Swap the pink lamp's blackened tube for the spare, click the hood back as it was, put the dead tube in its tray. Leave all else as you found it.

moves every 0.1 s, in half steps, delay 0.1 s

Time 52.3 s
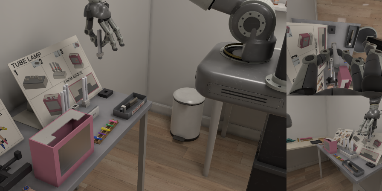C529 R455619584507600498591493458004t500486675i530594677m500513678r470594677e496519502

R475482441
R476486442i500501500
R476488442
R473494440
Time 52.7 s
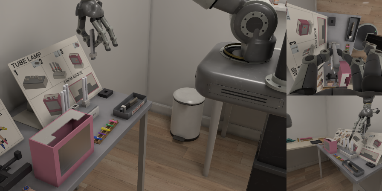C529 R449615571507600498591493458004t500486676i530594677m500514678r470594676e495515492

R471498439e491498457
R471500439
R473502440
R472500441
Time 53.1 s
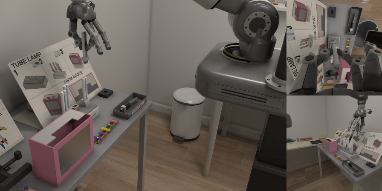C529 R443615557507600498590493458004t500486676i530594677m500514678r470594676e494514482

R472502441
R474506445
R478514452
R482526464
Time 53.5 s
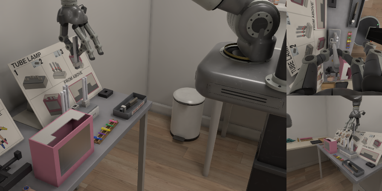C529 R437616544507600498590493458004t500486676i530594677m500514678r470594676e493514474

R488538474
R492552486
R498562496
R500568500t500509497m500485494r500501500
